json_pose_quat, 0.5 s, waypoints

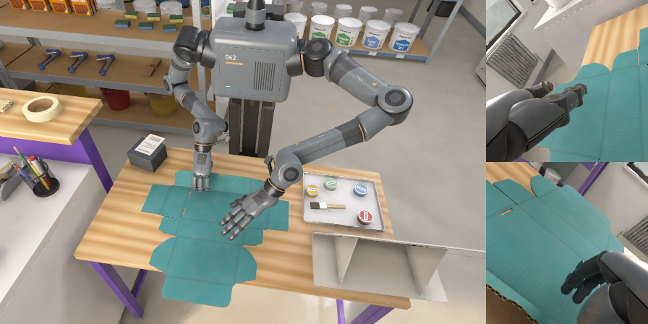R 318 -133 848, -8 0 -100, 100 1 -8, 59, tips 17 9 124, 27 84 124, 6 84 125, -16 85 121. L 520 61 944, 0 0 -100, -64 77 0, 49, tips 72 -86 87, 34 -146 92, 6 -157 97, -22 -147 93. Base. Camera 1028 69 1752, -68 -6 -73, -12 99 3
{"right": {"position": [0.318, -0.133, 0.848], "rotation": [0.026, -0.704, -0.710, 0.027], "gripper": 0.059, "thumb": [0.017, 0.009, 0.124], "index": [0.027, 0.084, 0.124], "middle": [0.006, 0.084, 0.125], "ring": [-0.016, 0.085, 0.121]}, "left": {"position": [0.520, 0.061, 0.944], "rotation": [0.000, -0.338, 0.941, 0.001], "gripper": 0.049, "thumb": [0.072, -0.086, 0.087], "index": [0.034, -0.146, 0.092], "middle": [0.006, -0.157, 0.097], "ring": [-0.022, -0.147, 0.093]}, "base": [0.000, 0.000, 0.000]}

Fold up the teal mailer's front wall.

{"right": {"position": [0.319, -0.133, 0.849], "rotation": [0.008, -0.713, -0.701, 0.005], "gripper": 0.096, "thumb": [0.017, -0.013, 0.122], "index": [0.028, 0.105, 0.124], "middle": [0.006, 0.106, 0.125], "ring": [-0.017, 0.103, 0.121]}, "left": {"position": [0.488, 0.032, 0.916], "rotation": [-0.003, -0.229, 0.973, 0.012], "gripper": 0.048, "thumb": [0.071, -0.087, 0.086], "ring": [-0.022, -0.148, 0.093]}}
